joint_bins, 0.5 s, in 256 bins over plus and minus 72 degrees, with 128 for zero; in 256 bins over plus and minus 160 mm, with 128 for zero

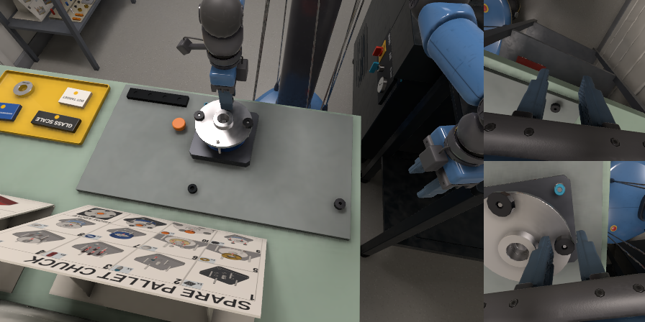R joints -14 0 107 0 -107 -85, 424 -132 99, 0 0 -100, -99 -16 0, 32. L joints 11 18 90 0 -108 -81, 534 303 129, 0 0 -100, 94 34 0, 41. Torso joints 811. Base. Camera 853 40 659, -44 -14 -89, -29 96 -1

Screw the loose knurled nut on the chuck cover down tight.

128 128 128 128 128 19 86 128 128 128 128 128 128 110 128 128 128 128
